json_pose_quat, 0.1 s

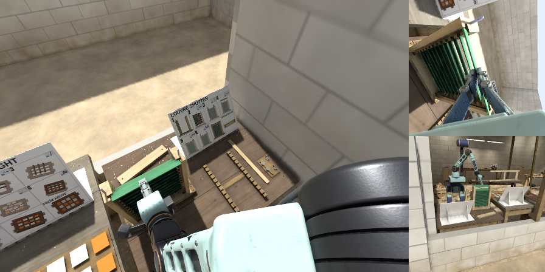R 522 313 377, 87 0 -50, 50 0 87, 4. Base. Camera 225 285 948, 50 -34 -79, -55 -83 1
{"arm": {"position": [0.522, 0.313, 0.377], "rotation": [0.354, 0.613, 0.611, 0.355], "gripper": 0.004}, "base": [0.000, 0.000, 0.000]}

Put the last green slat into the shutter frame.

{"arm": {"position": [0.537, 0.313, 0.367], "rotation": [0.353, 0.612, 0.612, 0.355], "gripper": 0.000}}
